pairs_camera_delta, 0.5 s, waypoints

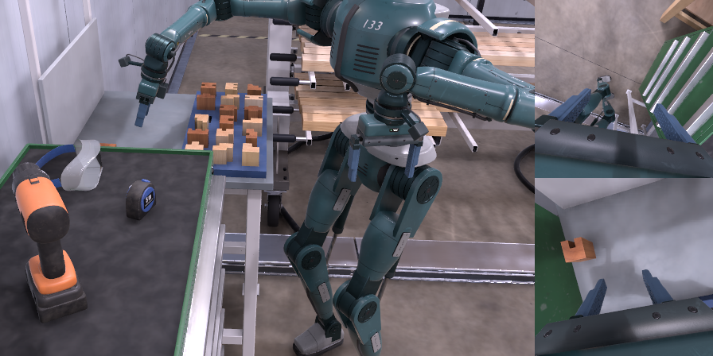R -347 -171 1631, -33 80 50, 2 -52 85, 63. L 228 -11 1178, -5 85 52, -98 6 -19, 110. Base. Camera 825, 4 -85 -52

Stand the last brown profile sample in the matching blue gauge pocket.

R: position x=-83 y=+65 z=-73 rotation rx=-0.4 ry=-1.4 rz=+2.7 | L: position x=+0 y=+0 z=+0 rotation rx=+0.1 ry=+0.0 rz=+0.0 | base forward=+0 left=+0 turn_left=+0.0
